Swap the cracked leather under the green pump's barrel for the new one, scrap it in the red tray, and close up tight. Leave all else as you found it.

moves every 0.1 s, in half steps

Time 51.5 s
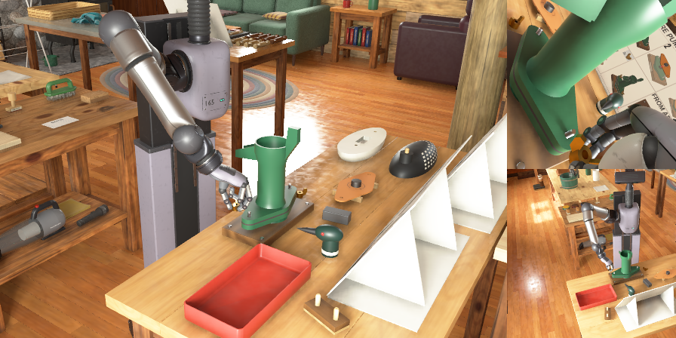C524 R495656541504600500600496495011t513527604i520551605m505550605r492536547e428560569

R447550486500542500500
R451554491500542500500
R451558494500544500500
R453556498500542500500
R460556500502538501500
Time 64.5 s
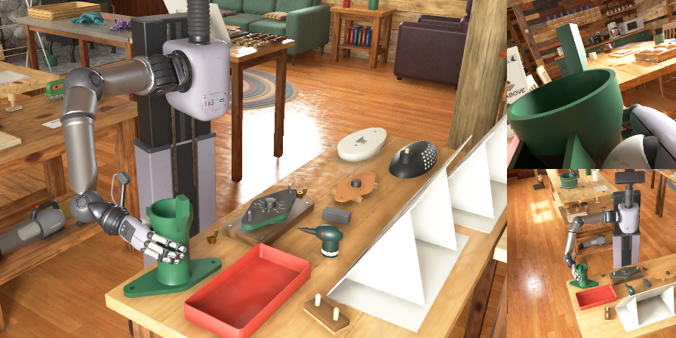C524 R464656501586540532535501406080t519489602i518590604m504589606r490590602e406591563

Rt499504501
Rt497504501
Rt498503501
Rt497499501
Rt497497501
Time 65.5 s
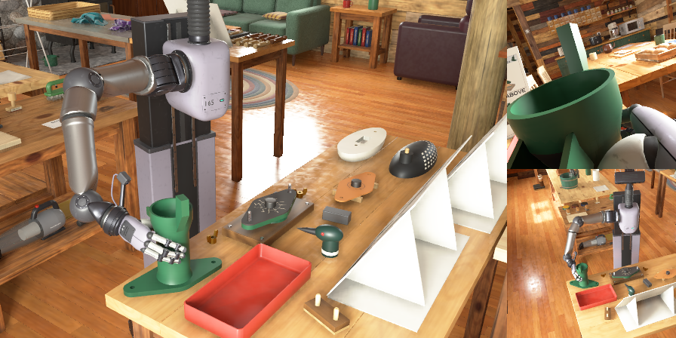C524 R464656502586540533535500406080t510488602i518590604m504589606r490590602e406591563

hold
Rt504500501
Rt504501501
Rt504501501i500498501
hold
R484496499t503500500i500499500
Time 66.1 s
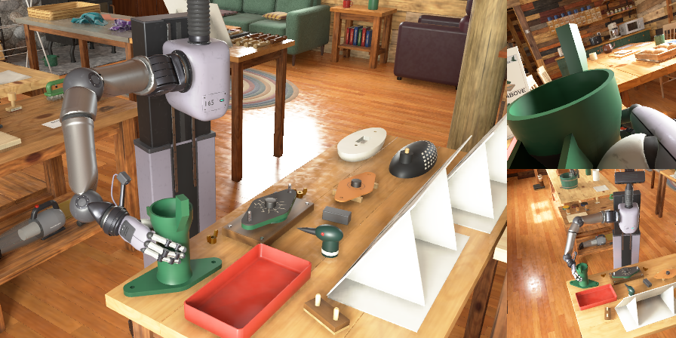C524 R464656502586539533535500406080t513490603i517589604m504589606r490590602e406591563

R453492488
R423488476i500501500
R408484468
R425460472497498501500t498500500
R458420484494492501500
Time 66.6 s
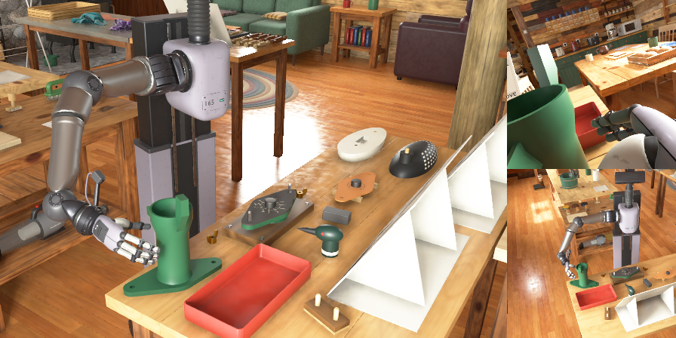C524 R452653497586540532535500406080t515490603i517589604m504589606r490590602e404593564

R489386498493486503500t498500500
R506372509493484503500e497430515
R519376522498482506500
R525386538502480508500
R541404554510480514500
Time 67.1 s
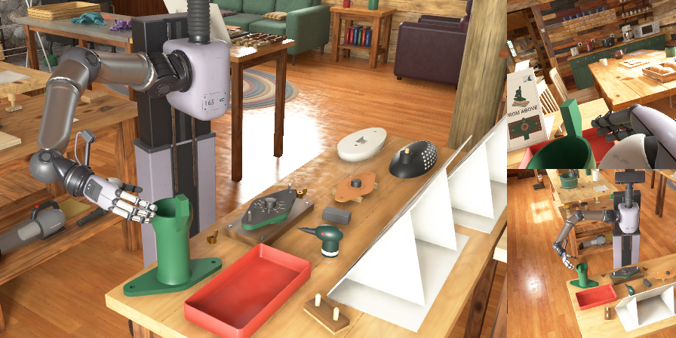C524 R451628499580544541546499411080t513489603i517589604m504589606r490590602e404578568

R561430571516482520500
R581458577520488525500
R596484573516496527500
R606502560510506528500
R612516548503514528500
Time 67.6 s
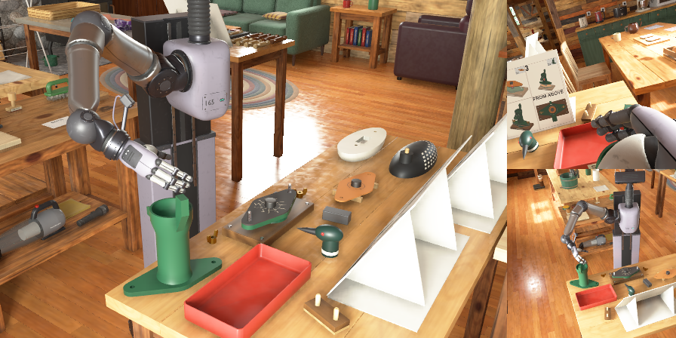C524 R468620513569551551550517415080t513489603i517589604m504589606r490590602e412560574

R611528539499520528500e568446521
R607538534494526527500
R598542533494530527500
R586544533492534526500
R575544535492536523500
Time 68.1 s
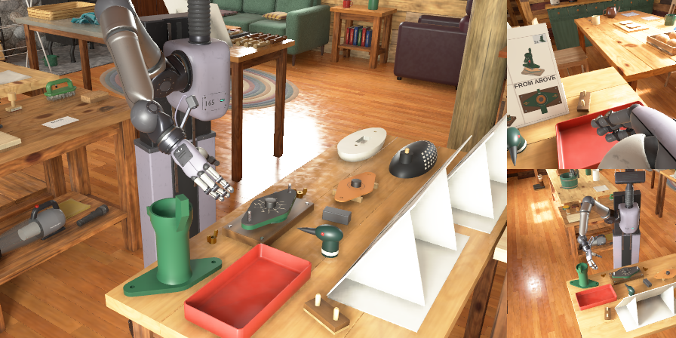C524 R490628520566566537529523407080t513490603i517589604m504589606r490590602e425550578

R566542538492536523500
R560538544492536523500
R553536547495536523500
R547534552493536522500
R543530555494538520500
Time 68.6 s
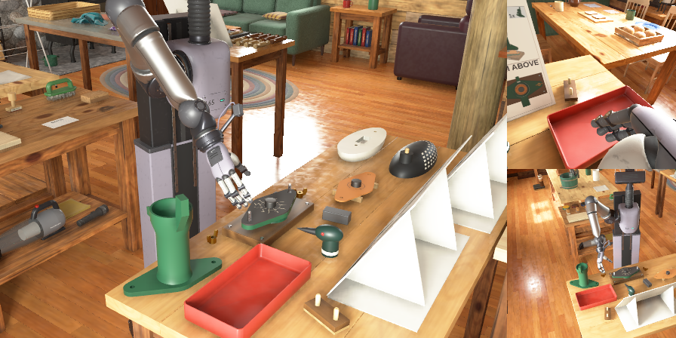C524 R502637528561578516500521402080t513489603i517589604m504589606r490590602e430550577

R540528560492538516500
R536526562491540513500
R533526567491540511500
R529526569489540510500
R527526572488540507500
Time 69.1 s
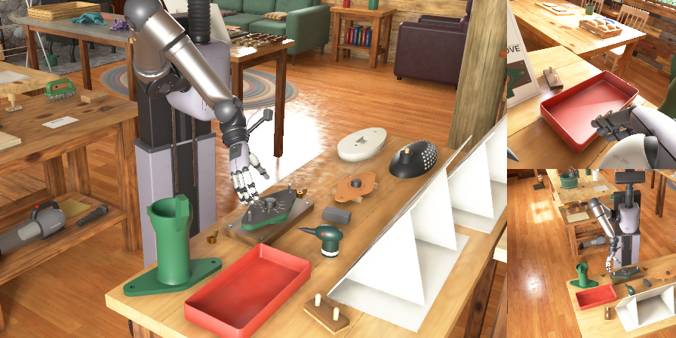C524 R509643539555584497472514405080t513489603i517589604m504589606r490590602e443550576

R524526576488540507500
R521528581488540504500
R518528586488540504500
R513530590486540503500
R511530593486540503500
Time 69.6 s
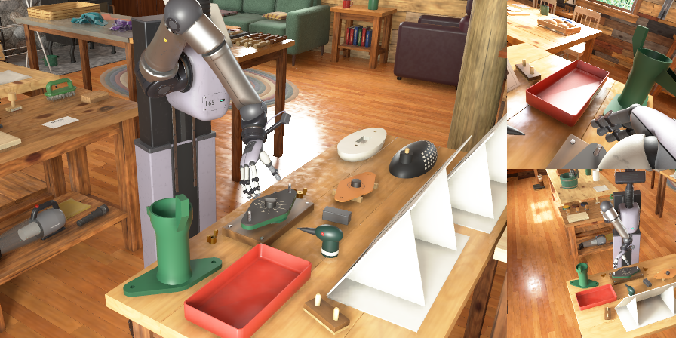C524 R514650557546584471442504419080t513489603i517589604m504589606r490590602e465553582

R506526578490532501500
R503516550494520501500
hold
hold
hold
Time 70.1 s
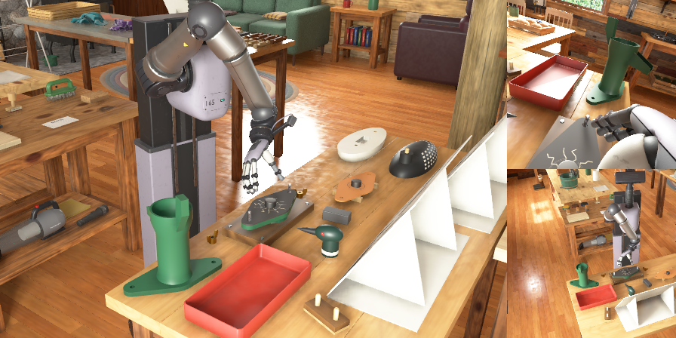C524 R514653567540583461430500428080t513489603i517589604m504589606r490590602e476557586

hold
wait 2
R501498498
R501500496
hold
hold
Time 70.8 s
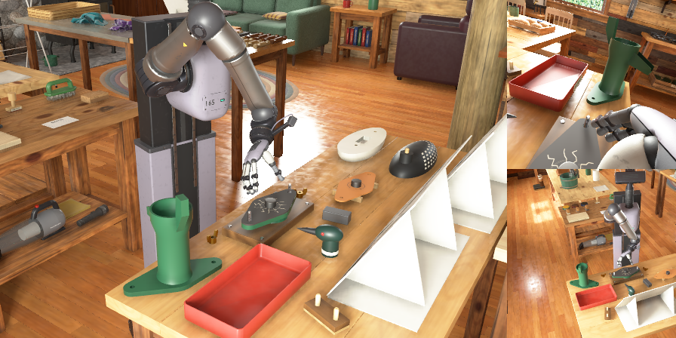C524 R514653566540583461431500428080t513489603i517589604m504589606r490590602e475557586

hold
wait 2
Rm500496500r500499500
Ri498500500m500478497r500485501
Ri497500500m500456481r500458491
Ri496500500m501456465r501446466
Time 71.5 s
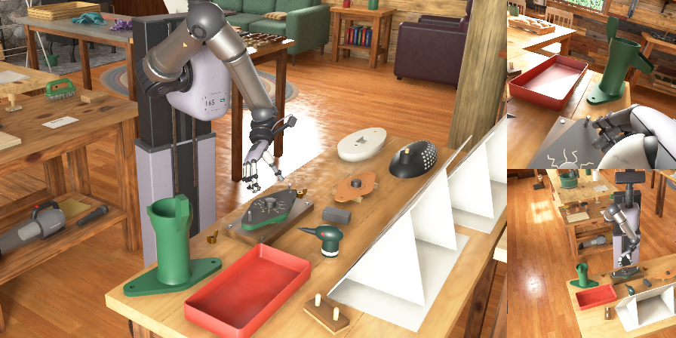C524 R514653566540583461431500428070t513489603i515589604m503556596r490561599e475557586

Rm502471461r502462457
Rr502484466
Rr501499483
Rm500499497r500500493
hold
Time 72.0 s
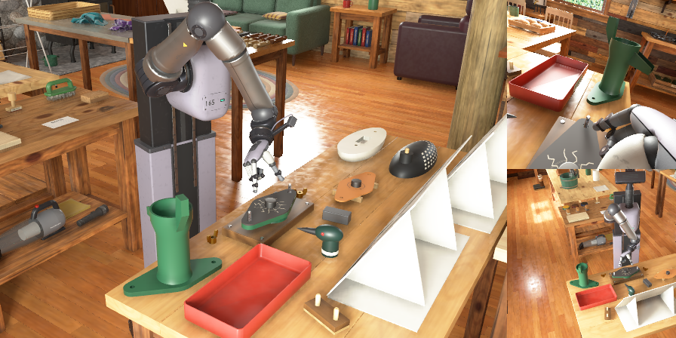C524 R514653566540583461431500428060t513490603i513588604m505537563r492534556e475557586

hold
R500514500t499508501i499495501
R503528499t499513501i499491501
R504540498t500514501i500488501
R506542499498500499500t500503501i500499500m500500499
R505544496t500506501i500496500m500500498r500500498
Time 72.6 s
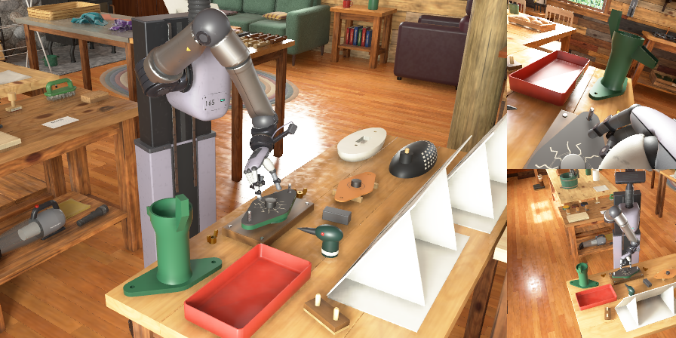C524 R515659565540583461430500428041t513502605i513576607m505537563r491534556e479561585

R507542497t500504500i500502499m500499500r500500499
R504530498t500502499i500494499m500500501
Rt500500499m500500501r500500501
R500504500t500501499i500499499
Rt500502500i500501500
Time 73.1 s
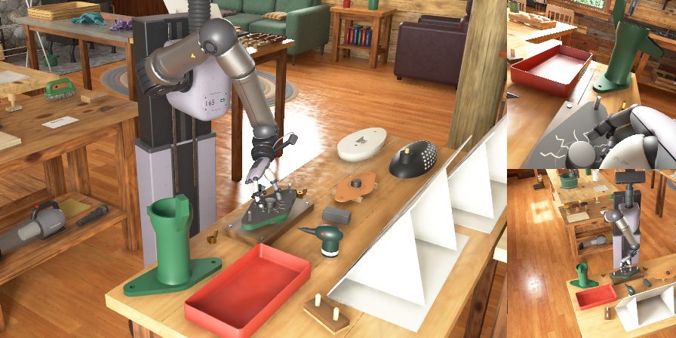C524 R516665565540583461430500428037t513505604i513572605m505537562r491534555e483566585

Rt500508500i500495500m500500499r500500499
Ri500492500m501500500r501500500
Rt500512500i500489500m501500500r501500500
Rt500510500i500488500m500500501r500500501
Rt500510500i500488500
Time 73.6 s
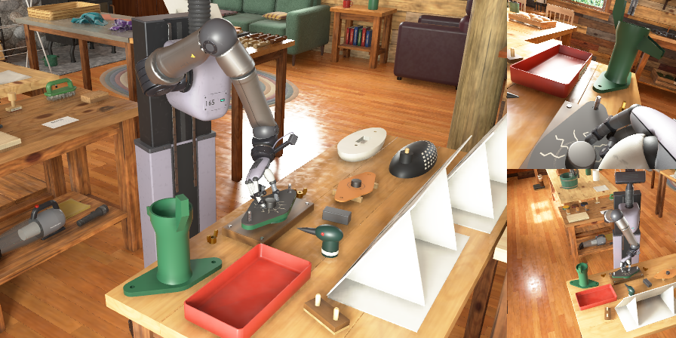C524 R516665565540583461430500428020t513517604i513562606m506537562r492534555e482566585

Rt500509500i501488500m499500500
Rt500505500i500498499
Rt500503499i501494498m500500499r500500499
Rt500508497i501489496m500500497r500500497
Rt501511497i502485496
Ri502487496m500500497
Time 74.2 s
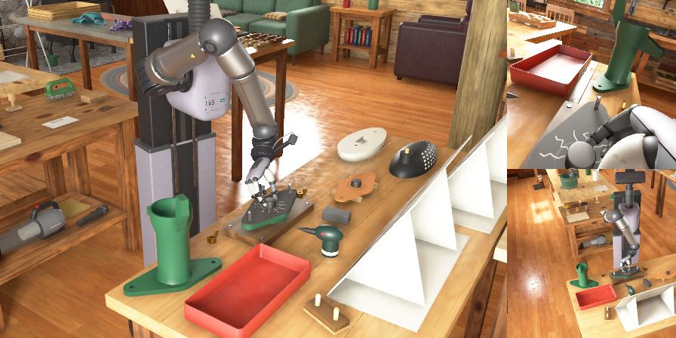C524 R516665565540583461430500428014t513519604i513556605m505537560r492534553e482566585

R501494503t501513497i502487497m500500497r500500498
R501476503t500509498i501491498r500500498
R501454503t500505499i500494499m500500497r500500498
R499438502r500500498
R499436502t501506499m500500498
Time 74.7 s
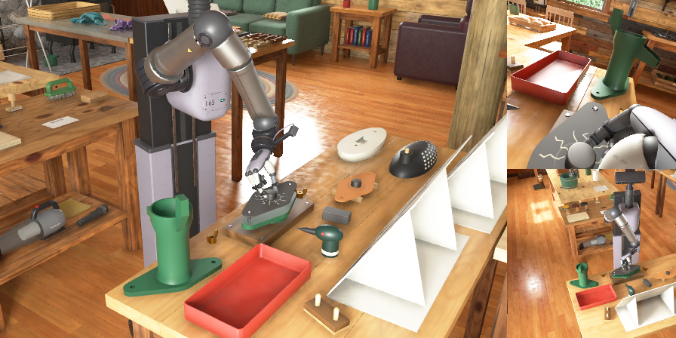C524 R516658565540583461430500428015t512519604i512557605m505537556r492534550e479561585

R499454502t501508498i501492498m500501498r500501498
Rt501509498i501490498
Rt501511498i502489497m500501498r500501498
R502496501t501512498i502488497
Rt501513497i502487496
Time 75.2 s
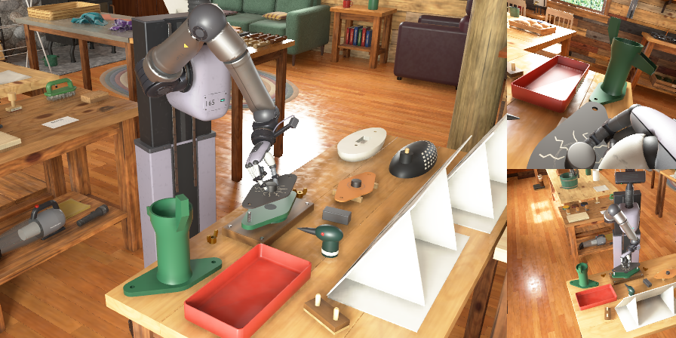C524 R516654565540583461430500428015t513519604i513556605m505538553r492535548e476557586

Rr500501499
R503492481500502500500
R508482441502506501500
R512474405502508501500
R509470384502508501500
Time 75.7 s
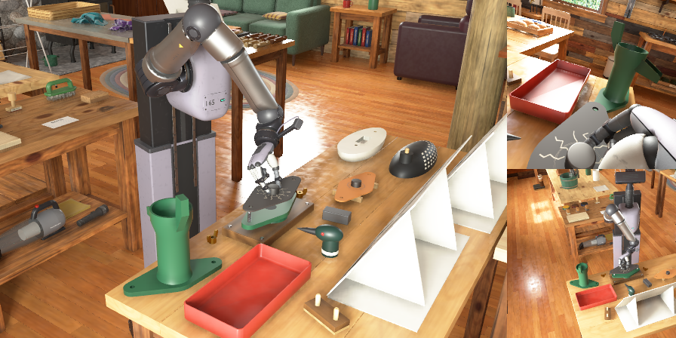C524 R517651554538583460428500430015t512519604i512556605m505538553r492536547e473557583

R505474379
R502478377500504500500
R499484377500502500500
R495490377
R488494377
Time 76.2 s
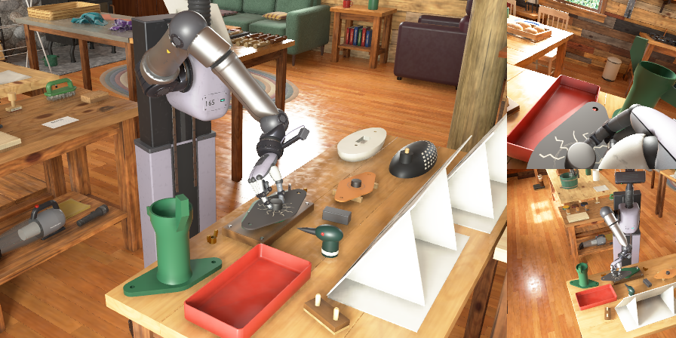C524 R517648527537584460427500432015t512519604i512556605m505538553r492536547e466560576

R483498376
R479508379499498497500
R475520381
R469532386498496499500
R465544393499496502500
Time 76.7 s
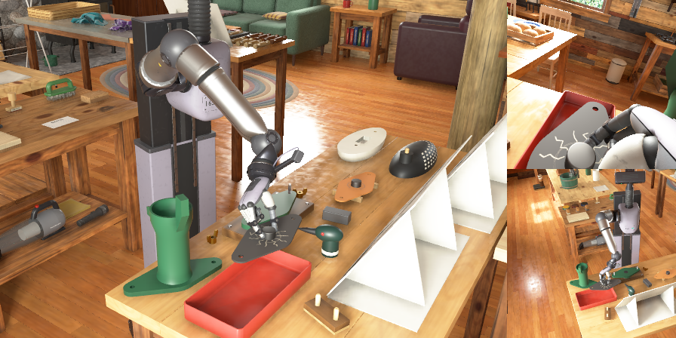C524 R513651503538584461427501431015t512519604i512556605m505538553r492536547e462569568

R460552397497494501500
R455556401497494501500
R461548421496494499500
R475528455
hold
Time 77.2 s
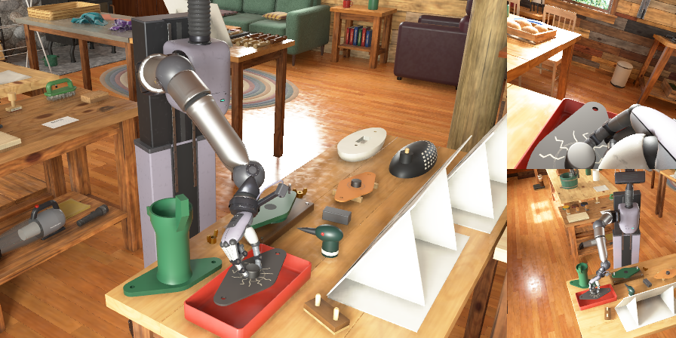C524 R504661484539583461430500429015t512519604i512556605m505538553r492536547e460583562

hold
hold
R501498503
hold
hold
R501496506
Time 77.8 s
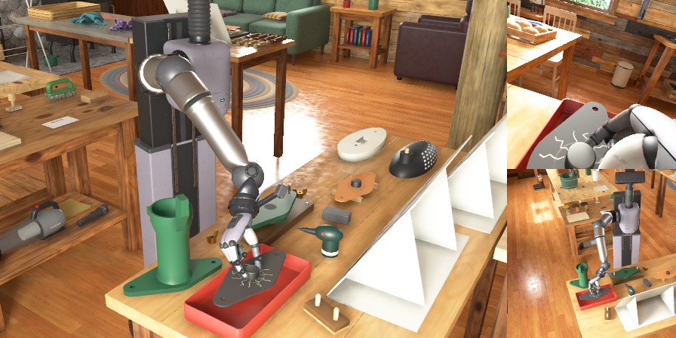C524 R504662484539583461430499429015t512519604i512556605m505538553r492536547e460583561

hold
hold
hold
R501528506502500501500
R503558507503498502500
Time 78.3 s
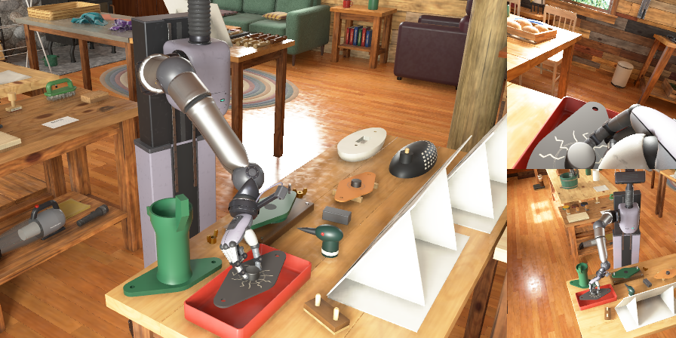C524 R504664484539583461430500429015t512519604i512556605m505538553r492536547e460584561

R503574507
R502566504t501510498i501491498
R501542506t500503499i500497499
R499520504t500499500i500501500
Rt500498500i500502500
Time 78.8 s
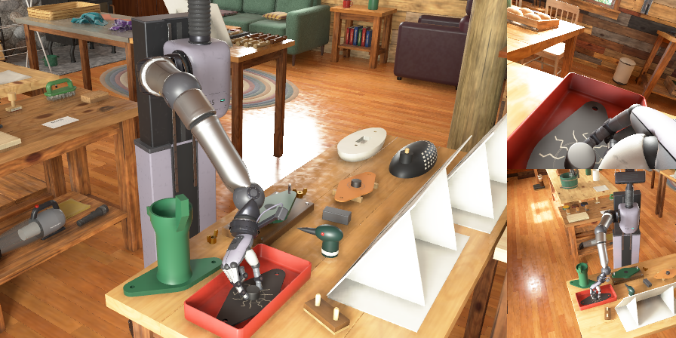C524 R505675485539584462431500428016t512518604i512557605m505538553r492536547e463592561

R501500503t500497500i500503500
Rt500496500i500504500
Rt500488500i500512500m500499504r500499504
Rt500485500i500513500m500499506r500498505
Rt500486500i500512500m500499506r500498506
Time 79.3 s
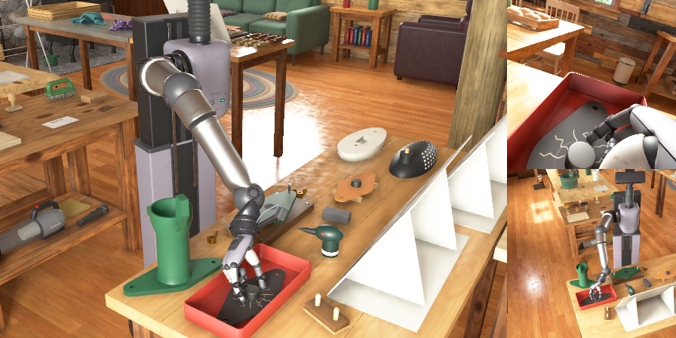C524 R505675485539584462431500428031t513508605i512568606m505537556r492535550e463593561

Rt500490499i501508499m500500505r500499504
R496486502t500499500r500500503
R486448503500502500500t500502500i500502500m500500503r500500502
R485414509t500508501i500494501m500500501r500500501
R510408533500494500500t500502500i500497500m500500501r500500501
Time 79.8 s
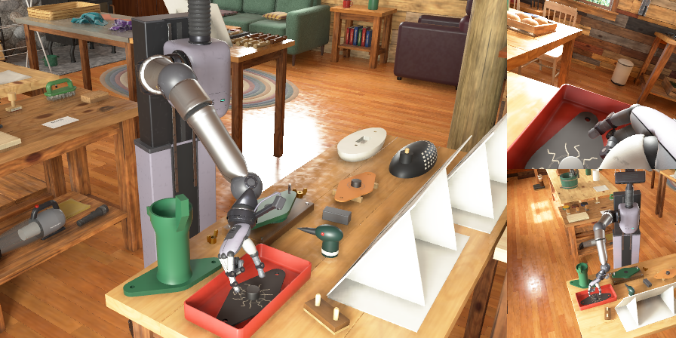C524 R503667485539584462430500428037t513505605i513573606m505537562r492534555e460587561

R542422556502482501500t500502500i500497500
R574442577503472502500t500506500i500494500m500500499r500500499
R589452587504466501500t500499500i499500500m500500501r500500501
R590456593504464501500t500501500i500502500m500500501r500500501
R588456596503464499500t500498500m500500501r500500501
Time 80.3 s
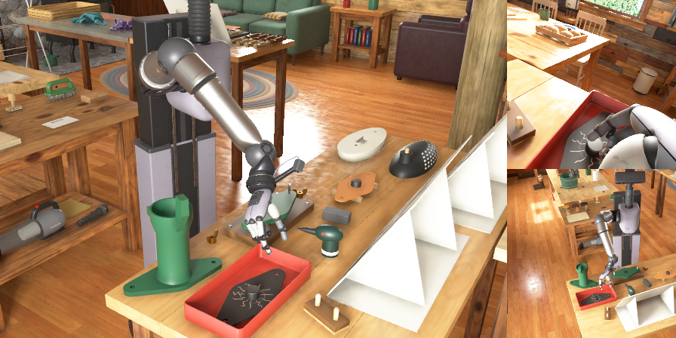C524 R517656500545585472445501417035t513506605i512571605m505537563r492534556e460574565

R584458598500462500500
R582464602500462500500
R579474605500462500500
R577484608500460500500
R575490612501460498500
